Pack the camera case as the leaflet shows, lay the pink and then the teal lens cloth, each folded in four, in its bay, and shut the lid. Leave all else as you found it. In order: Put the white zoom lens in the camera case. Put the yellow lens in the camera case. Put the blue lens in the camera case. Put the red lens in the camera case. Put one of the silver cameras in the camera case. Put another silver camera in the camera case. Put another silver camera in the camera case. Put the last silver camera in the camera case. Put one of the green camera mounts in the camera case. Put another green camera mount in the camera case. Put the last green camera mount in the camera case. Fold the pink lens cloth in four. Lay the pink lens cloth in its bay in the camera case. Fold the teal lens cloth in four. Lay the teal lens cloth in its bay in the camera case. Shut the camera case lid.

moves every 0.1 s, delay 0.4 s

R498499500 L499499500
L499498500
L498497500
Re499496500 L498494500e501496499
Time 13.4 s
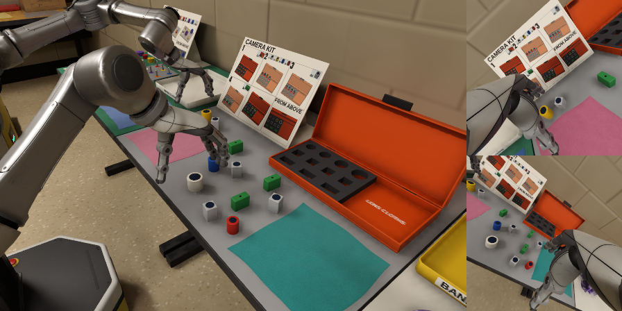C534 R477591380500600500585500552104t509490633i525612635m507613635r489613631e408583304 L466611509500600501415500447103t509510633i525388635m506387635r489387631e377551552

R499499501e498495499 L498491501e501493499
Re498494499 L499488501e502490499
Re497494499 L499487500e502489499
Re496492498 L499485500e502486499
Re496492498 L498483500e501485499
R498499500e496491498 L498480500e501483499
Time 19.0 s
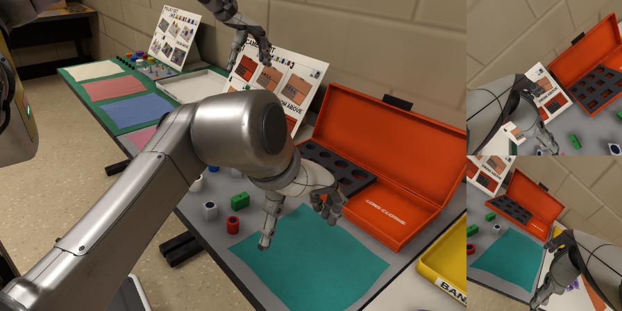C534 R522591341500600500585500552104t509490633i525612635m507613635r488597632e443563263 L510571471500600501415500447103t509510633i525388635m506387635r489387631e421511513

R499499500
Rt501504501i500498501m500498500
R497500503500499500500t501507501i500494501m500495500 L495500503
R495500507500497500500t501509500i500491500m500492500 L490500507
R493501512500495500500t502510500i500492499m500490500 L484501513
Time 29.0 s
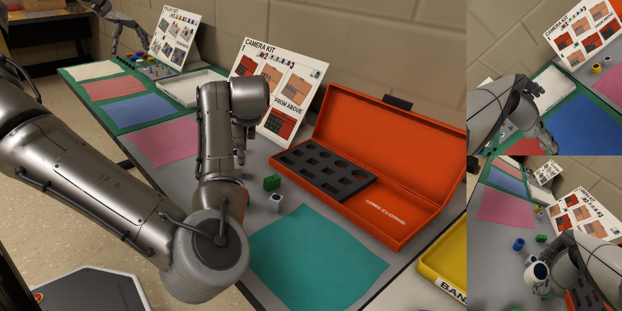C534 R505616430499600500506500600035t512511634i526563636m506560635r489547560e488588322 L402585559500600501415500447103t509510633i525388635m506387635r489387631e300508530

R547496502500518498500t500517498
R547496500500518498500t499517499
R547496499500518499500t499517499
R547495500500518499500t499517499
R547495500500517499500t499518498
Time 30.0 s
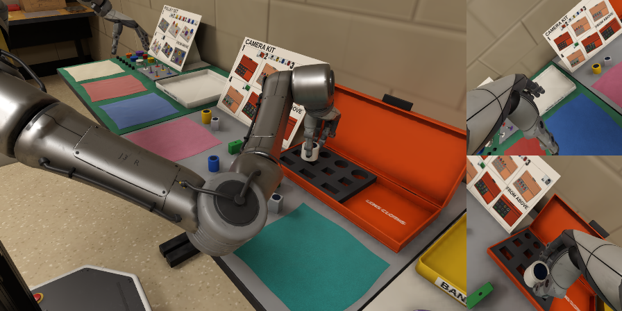C534 R555612431498600500564501576035t512511634i526563636m506560635r489547560e495584337 L403585559500600501415500447103t509510633i525388635m506387635r489387631e300508530

R542498509500507498500t499517498
R536498508500505498500t499517498
R529499506499504498500t498517498
R519498503500503498500t498517498
R511498501500502499500t498517498i498489496
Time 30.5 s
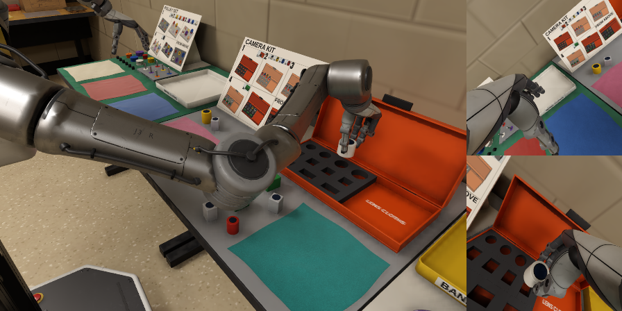C534 R582611435499600500580501560035t512511634i526563636m507560636r489547560e500574359 L403585559500600501415500447103t509510633i525388635m506387635r489387631e300508530

R505499499t498517498
Rt498517498
Rt498517498m500496498
R499499499500500499500t498517499
Rt498517499
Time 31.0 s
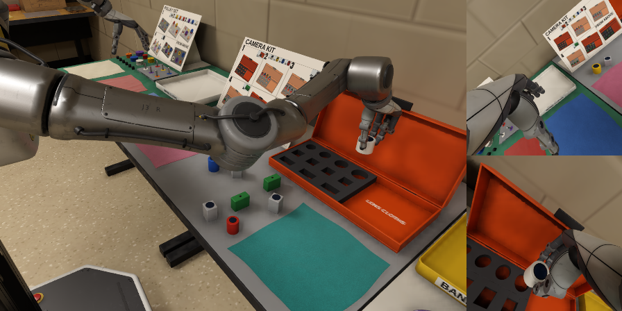C534 R592611437499600500582501557035t512511634i526563636m507560636r489547560e501568370 L402585559500600501415500447103t509510633i525388635m506387635r489387631e299508530

R499499498t498517498
R499503498t498517498e500503503 L500503499e502508502
R499511498t498517498e500511503 L500511498e502516502
R499520499t498517498e500519504 L500520498e503522502
R499525499t498517498e499522505 L499525499e503524503
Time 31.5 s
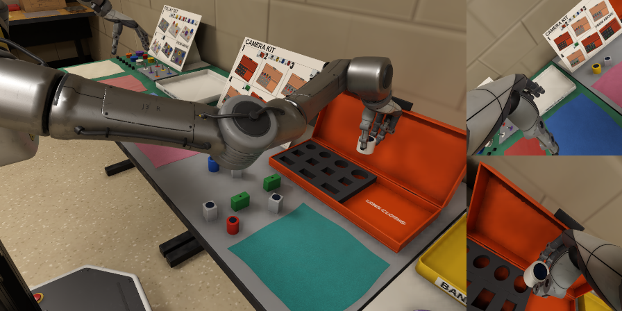C534 R592611437500600500582500557035t512511634i526563636m507560635r489547560e501568370 L402585559500600501415500447103t509510633i525388635m506387635r489387631e299508530

R499526499t498517498e499522505 L499526499e504523503
R499522499t497517498e499521505 L500522499e503522502
R499517498t497517498e500519504 L499519498e502523501
R499510498t497517498e501514503 L500509499e501519501
R499502498t497517498i497488495
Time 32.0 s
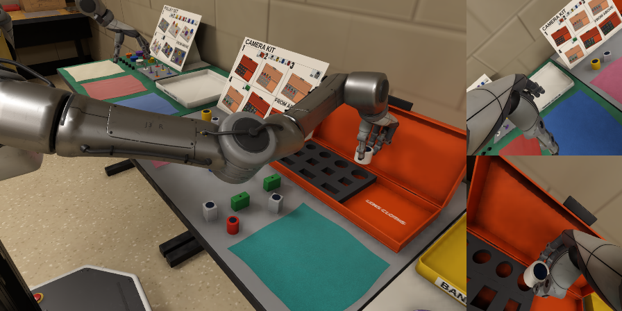C534 R592622437500600500582500557035t512511634i526563636m507560635r489547560e501578370 L403595560500600501415500447103t509510633i525388635m506387635r489387631e300518530

Rt497517498
Rt497517498
Rt497518499i498489496
Rt497518498
R500501499t497518498m500497499
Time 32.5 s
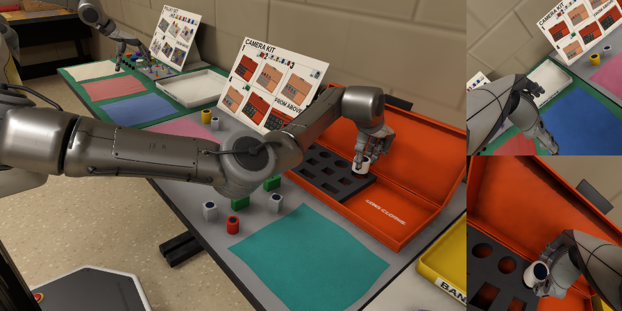C534 R592627437500600500582500557035t512510634i526563636m507560635r489547560e501584370 L403601559500600501415500447103t509510633i525388635m506387635r489387631e299525530

R502504499t497518498
R503506498t497517499
R502507498t497517498m500496498
R501505498t497517498i497488496
R499502498t497517498
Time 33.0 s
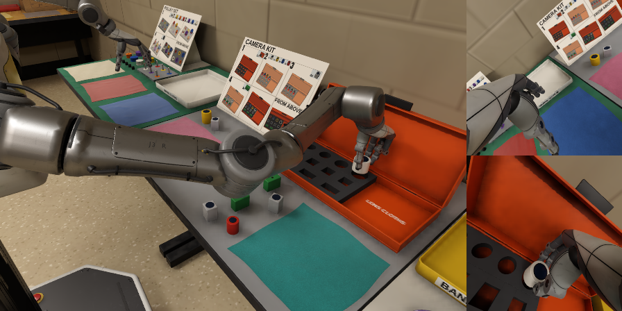C534 R593628437500600500582500557035t512511634i526563636m507560636r489547560e501584371 L403601559500600501415500447103t509510633i525388635m506387635r489387631e299525530

Rt497517498
R499499498t497517498
Rt497517498
Rt497517498
R498500498t497517498
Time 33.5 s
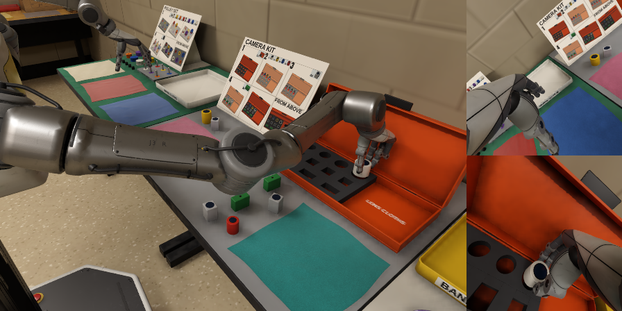C534 R594631437500600500582500557035t512511634i526563636m507560635r489547560e501584372 L403601559500600501415500447103t509510633i525388635m506387635r489387631e299525530

R497501497t496517498
R497502497t496517498
R498503498501500500500t496517498
R498504499t496517498
R498504499t496517498
R499504499t496517498
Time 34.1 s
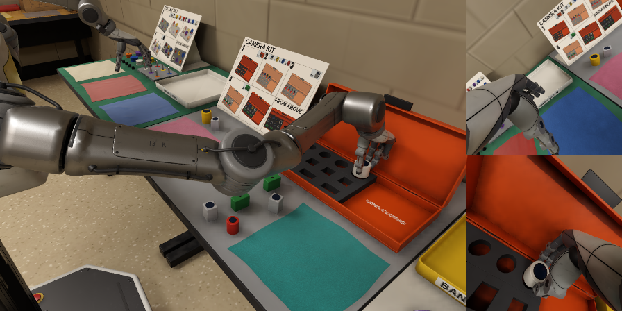C534 R593631437500600500582500557035t512511634i526563636m507560635r489547560e501585371 L403601559500600501415500447103t509510633i525388635m506387635r489387631e299525530

R499504498t496517498
R498504499t496517498
R498504499t496517498
R499503499t496517498
Rt496518498m500497499
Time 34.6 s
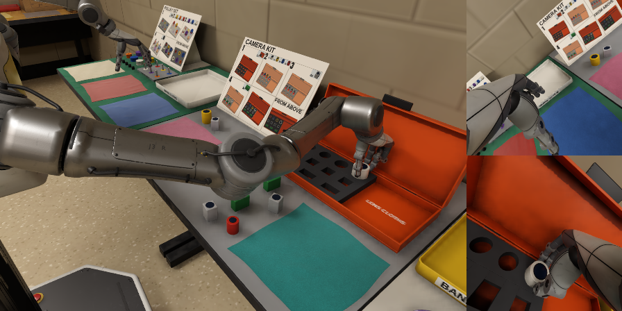C534 R593634437500600500582500557035t512511634i526563636m507560635r489547560e500586371 L403601559500600501415500447103t509510633i525388635m506387635r489387631e299525530

R499499498t496518498
Rt496518498
Rt496518498
Rt496518498
Rt496518498
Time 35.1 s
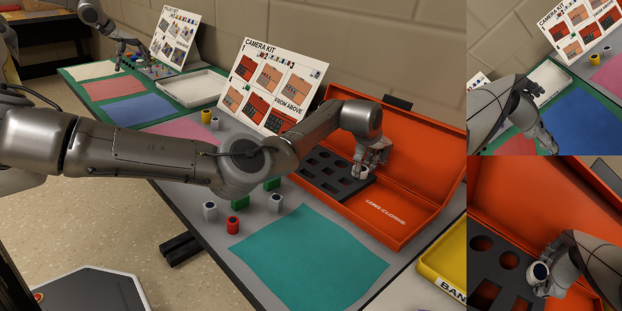C534 R593635437500600501582499557035t512510634i526562636m507560635r489547560e500587371 L402601559500600501415500447103t509510633i525388635m506387635r489387631e299525530

Rt496518498
Rt496518498
R500500499t496518498i498489496
R500501499t496518498
R500502499t496518498
R500503500499501501500t496518498
Rt496518498
R499499498500500500500t496519498
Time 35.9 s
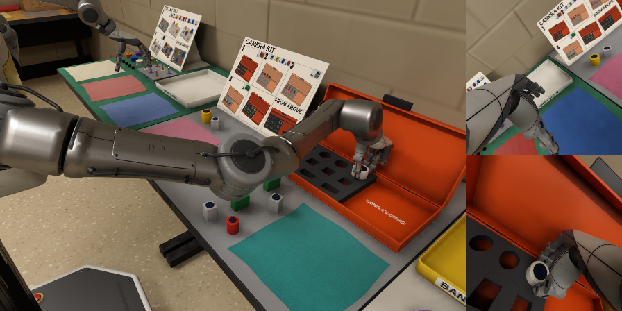C534 R593635437500600501582499557035t512510634i526562636m507560635r489547560e500587371 L403601559500600501415500447103t509510633i525388635m506387635r489387631e299525530

Rt496519498
R499500498t496519498
Rt496519498
Rt496519498
Rt496519498
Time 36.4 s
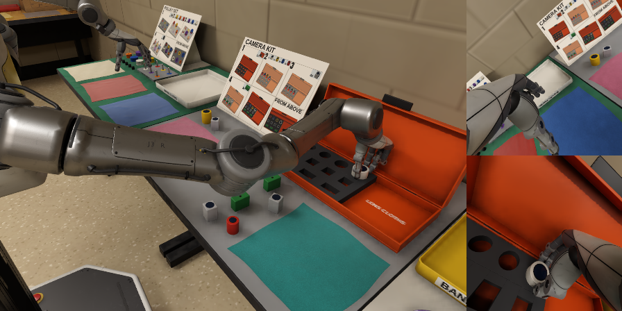C534 R593636437500600500583500556035t512510634i526562636m507559635r489547560e500586373 L402601560500600501415500447103t509510633i525388635m506387635r489387631e300525530

Rt499494500i499503500m500503500
hold
Rm499503500
Rt499496500i499503500m500503500
Rt499495500i500503500m500503500
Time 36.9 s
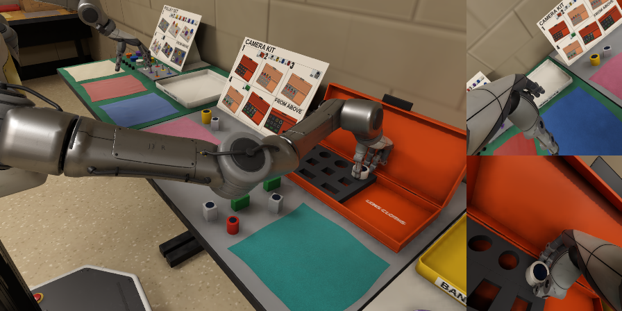C534 R593636437500600500583500556035t512509634i526562636m507559635r489547560e500587372 L403601559500600501415500447103t509510633i525388635m506387635r489387631e299525530

Rt499497500m501503500
Ri501503500m501503500
Ri502503500m501503500
Ri502504501m501504500
Ri503506502m500505501
Ri502506502m500506502
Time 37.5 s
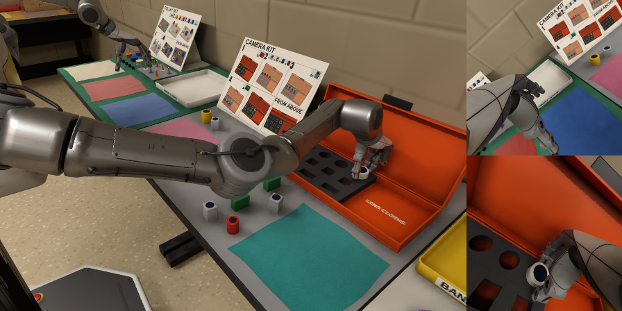C534 R593636437500600500583500556047t510500634i525563634m507563634r489547560e500587372 L402601559500600501415500447103t509510633i525388635m506387635r489387631e299525530

Ri501507502m499506503
Ri500507502m499506503
R499499499m499506503
R498497498i499507502m500506503
R497493498m502506502
R498488498500499500500i500505500m502504500
